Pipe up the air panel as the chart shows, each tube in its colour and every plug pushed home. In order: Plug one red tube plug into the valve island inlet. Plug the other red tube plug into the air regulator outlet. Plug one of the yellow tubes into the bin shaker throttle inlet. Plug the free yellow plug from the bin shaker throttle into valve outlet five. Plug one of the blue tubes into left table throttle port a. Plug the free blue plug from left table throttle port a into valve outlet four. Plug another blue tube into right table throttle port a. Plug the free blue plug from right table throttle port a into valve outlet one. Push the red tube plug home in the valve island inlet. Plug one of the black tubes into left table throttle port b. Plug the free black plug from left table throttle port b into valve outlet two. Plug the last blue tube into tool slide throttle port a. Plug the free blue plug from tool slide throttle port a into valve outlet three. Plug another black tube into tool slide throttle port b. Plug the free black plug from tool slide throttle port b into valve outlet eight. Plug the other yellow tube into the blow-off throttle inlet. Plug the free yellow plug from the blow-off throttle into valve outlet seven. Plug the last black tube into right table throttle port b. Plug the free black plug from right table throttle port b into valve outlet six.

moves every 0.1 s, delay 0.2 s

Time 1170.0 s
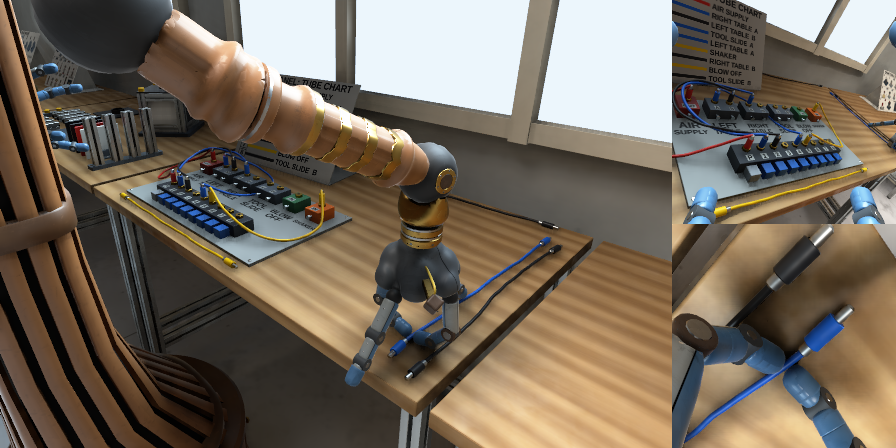C527 R534624401500600499428501569006t500487663i643500660m500513663r354500658e453501362 L337564543598498518504405468196t500610679i610500679m500391679r391500679e287495455

Rt500505499m500493499
Rt500502498m500497498
Rt500504496i501500499m500493495r502500501
Rt500506495i497500503m500491493r506500505
Ri494500505r508500506
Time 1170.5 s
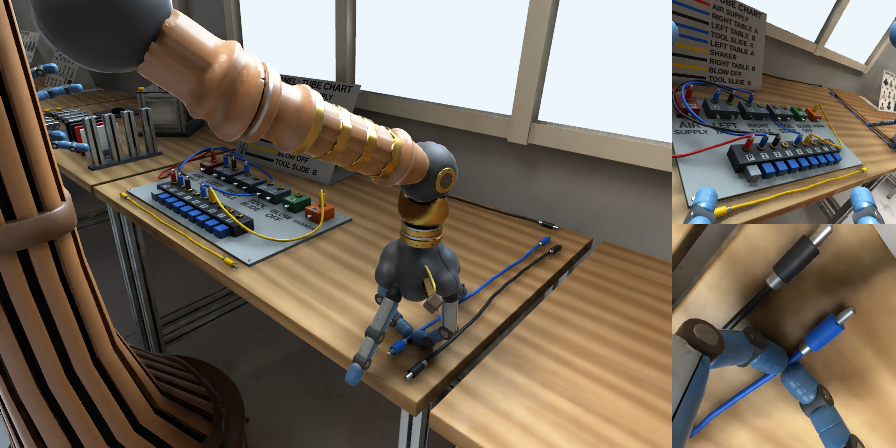C527 R534624401500600499428501569001t500490665i643500660m500511665r354500658e453501362 L337564543598498518504405468196t500610679i610500679m500391679r391500679e287495455

Ri493500505r508500506
Ri494500505m500492495r508500506
Ri495500504r508500506
R500499501i493500504r508500506
R500497501i496500502
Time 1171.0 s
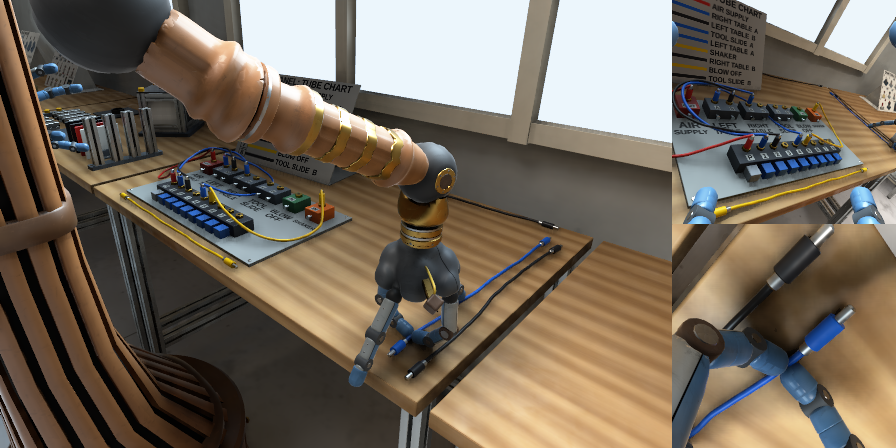C527 R534624401501600500428501569000t500491664i635500667m500510664r359500662e453501362 L337564543598498518504405468196t500610679i610500679m500391679r391500679e287495455

R500495500i499500501r508500506
R499494500r508500506
R499492501r508500505
R500489501r508500505
R500487501r508500505
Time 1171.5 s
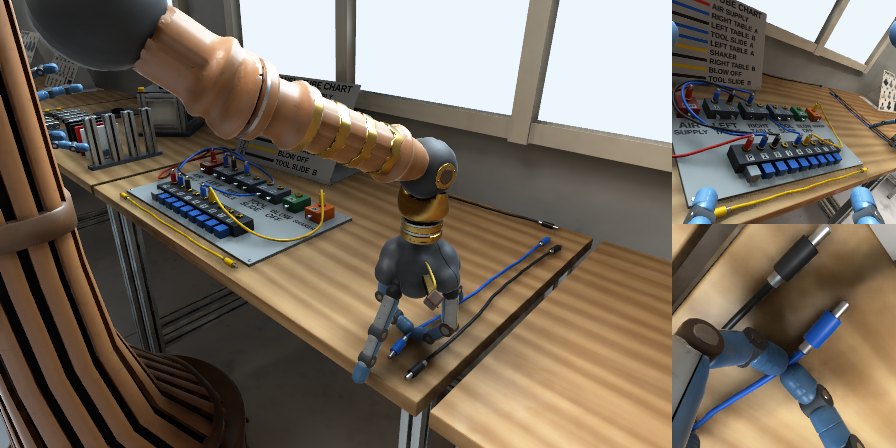C527 R534622401501600500428501569000t500490664i629500671m500510664r367500668e452501361 L337564543598498518504405468196t500610679i610500679m500391679r391500679e287495455

R499487502r508500504
R498486504r506500503
R497485505
R496483506
R495482508
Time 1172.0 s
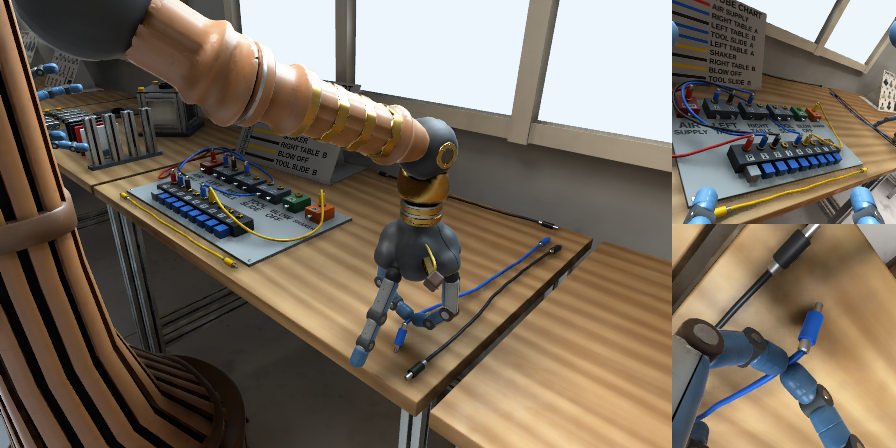C527 R533615402500600499428501569000t500490664i631500670m500510664r379500674e451498359 L337564543598498518504405468196t500610679i610500679m500391679r391500679e287495455

R495483508
R496487507
R497492504
R499497502
hold
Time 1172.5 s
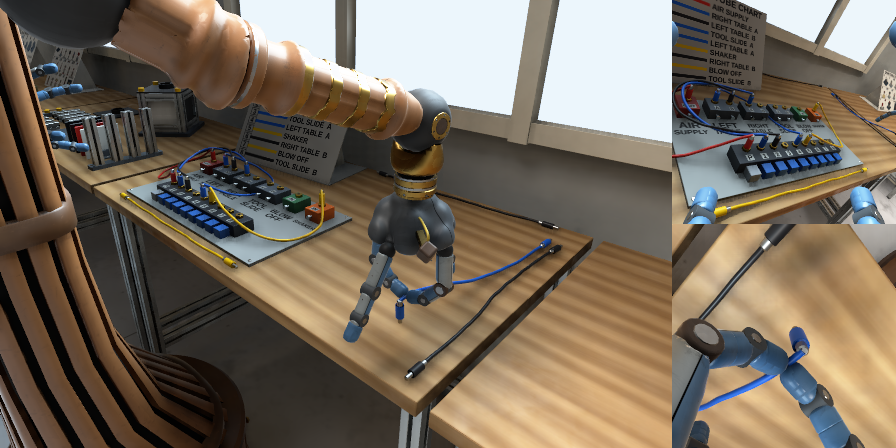C527 R531607405501600499428501569000t500490664i631500670m500510664r379500674e450495356 L337564543598498518504405468196t500610679i610500679m500391679r391500679e287495455

hold
hold
hold
hold
hold
